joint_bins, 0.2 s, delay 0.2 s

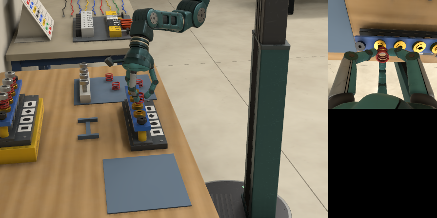R joints -54 30 75 12 -67 162, 372 444 993, 0 0 -100, -32 -95 1, 28, tips 0 -23 152, 20 12 151, -18 10 151. Torso joints 832. Base. Camera 270 2016 1627, 1 -92 -40, -100 -1 -1

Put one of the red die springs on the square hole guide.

127 129 124 128 132 128 23 128 128 128 128 128 128 128 128 128 128 128 128 128
